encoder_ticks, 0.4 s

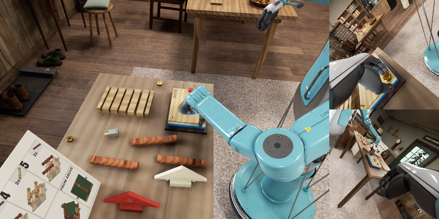R joints -33 64 39 103 123 -70 -73, 340 -413 204, 17 30 -94, 47 81 34, 12, tips 16 33 125, 21 60 126, 4 60 125. L joints 56 47 -69 90 92 -56 -54, 457 183 70, 0 2 -100, -12 99 2, 37, tips 15 -20 124, 24 -73 125, 7 -73 125. Torso joints 359. Base. Camera 354 795 748, 27 -64 -72, -92 -40 1
1667,2771,2488,3222,3447,1256,1216,12,16,33,125,21,60,126,4,60,125,2681,2577,1264,3067,3100,1406,1434,37,15,-20,124,24,-73,125,7,-73,125,359,0,0,2048

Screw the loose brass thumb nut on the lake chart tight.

1667,2771,2488,3222,3447,1256,1216,11,16,34,124,21,61,126,4,60,126,2467,2595,1443,3287,2572,1435,2177,38,15,-21,125,24,-73,125,7,-72,125,359,0,0,2048
